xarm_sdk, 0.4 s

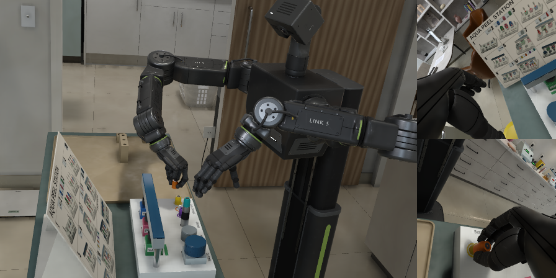R 399 -19 100, 0 0 -100, -69 72 0, 12, tips 13 27 105, 19 51 105, 5 51 105, -9 36 47, -18 35 43. L 453 344 290, 0 0 -100, -100 0 0, 81, tips 13 10 103, 18 -89 104, 3 -90 105, -11 -90 102, -24 -88 86. Base. Camera 941 1240 836, -42 -82 -39, -91 41 11
right.set_servo_cartesian([399.0, -19.1, 99.9, -179.8, 0.0, -136.3])
right.set_gripper_position(126)
right.move_thumb(13.0, 26.6, 104.7)
right.move_index(19.4, 50.9, 105.3)
right.move_middle(5.3, 51.4, 105.4)
right.move_ring(-8.6, 35.5, 47.1)
right.move_little(-18.3, 35.1, 42.9)
left.set_servo_cartesian([453.3, 343.8, 290.0, 179.9, 0.0, -89.9])
left.set_gripper_position(850)
left.move_thumb(12.6, 10.3, 103.3)
left.move_index(17.7, -89.0, 104.3)
left.move_middle(3.3, -89.5, 105.3)
left.move_ring(-10.6, -90.1, 102.1)
left.move_little(-23.7, -87.9, 85.7)
base.move(0.0, 0.0, 0.0)

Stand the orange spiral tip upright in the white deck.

right.set_servo_cartesian([400.1, 34.9, 91.8, -180.2, -0.1, -122.9])
right.set_gripper_position(0)
right.move_thumb(13.1, 35.7, 102.3)
right.move_index(18.8, 47.7, 103.8)
right.move_middle(5.0, 46.0, 103.1)
right.move_ring(-8.9, 34.9, 46.9)
right.move_little(-18.0, 35.1, 42.8)
left.set_servo_cartesian([453.3, 344.5, 289.3, 179.9, -0.1, -90.0])
base.move(0.1, 0.1, 0.0)
